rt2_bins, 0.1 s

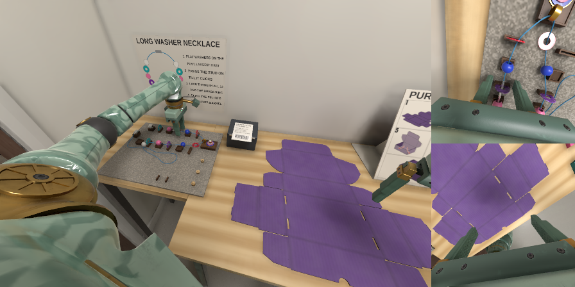R 468 -162 175, 0 0 -100, 0 -100 0, 110. L 495 529 26, 0 -1 -100, -91 -42 0, 41. Base. Head 38 42. Camera 147 52 453, 58 46 -67, 62 -79 0

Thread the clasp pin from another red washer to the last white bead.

0 128 128 128 128 128 128 0 128 128 128 128 128 128 159 128 128 128 128 128
